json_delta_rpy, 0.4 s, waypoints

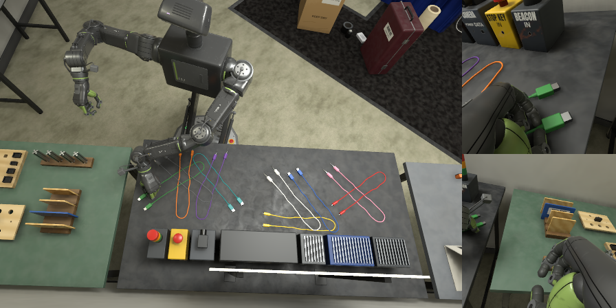R 361 -349 230, 4 38 -93, 100 -7 1, 4, tips 17 33 106, 18 61 108, 6 44 74, -10 40 66, -21 39 59. L 605 -61 -5, 33 -18 -93, -47 -88 0, 0, tips 18 -36 105, 19 -54 107, 6 -44 73, -10 -40 66, -22 -39 59. Base. Camera 812 356 1258, -39 -7 -92, -30 95 6

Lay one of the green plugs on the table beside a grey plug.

{"right": {"position": {"x": -0.9, "y": 0.0, "z": -0.4}, "thumb": {"thumb_x": 0.0, "thumb_y": -0.1, "thumb_z": 0.0}, "index": {"index_x": -0.3, "index_y": -0.2, "index_z": -0.9}, "middle": {"middle_x": -0.4, "middle_y": 0.2, "middle_z": 0.1}, "ring": {"ring_x": -0.3, "ring_y": 0.4, "ring_z": -0.2}, "little": {"little_x": 0.4, "little_y": -0.1, "little_z": -0.4}}, "left": {"position": {"x": -1.9, "y": -0.6, "z": 8.0}, "rotation": {"roll": 0.0, "pitch": 0.0, "yaw": -0.1}, "thumb": {"thumb_x": 1.0, "thumb_y": -8.6, "thumb_z": -3.6}, "index": {"index_x": 1.5, "index_y": 7.4, "index_z": -2.7}, "middle": {"middle_x": 0.0, "middle_y": 0.0, "middle_z": -5.2}, "ring": {"ring_x": 0.1, "ring_y": 0.4, "ring_z": -5.1}, "little": {"little_x": 1.1, "little_y": 0.0, "little_z": -4.1}}, "base": {"forward": -0.3, "left": -0.3, "turn_left": 0.0}}
